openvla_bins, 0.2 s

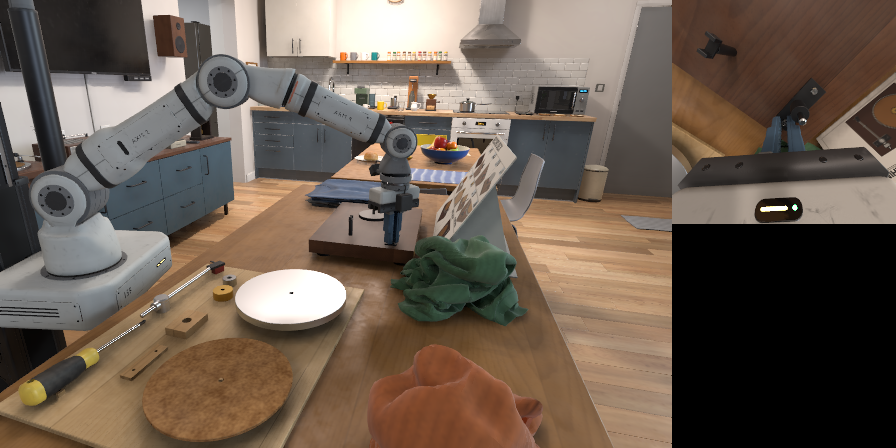R 130 32 947, -2 94 33, 86 -16 49, 8. Base. Camera 401, 2 -94 -33

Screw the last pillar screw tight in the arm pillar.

128 128 128 128 131 129 15 128 128 128
